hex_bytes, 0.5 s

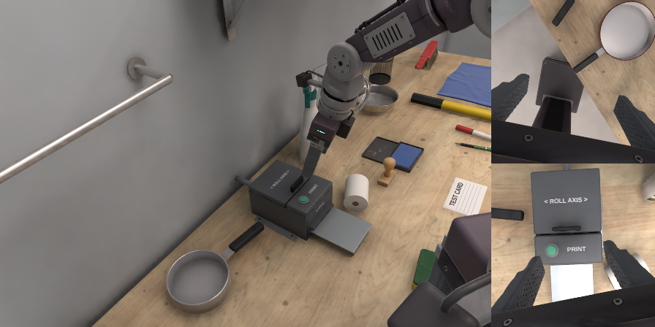R 94 543 647, -22 96 15, 48 -3 88, 77. L 130 320 95, 0 100 0, -11 0 99, 110. Camera 740, -7 64 77, 99 11 0

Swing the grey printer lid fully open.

8FA7B09847B38C09CE53C800800800800800800000
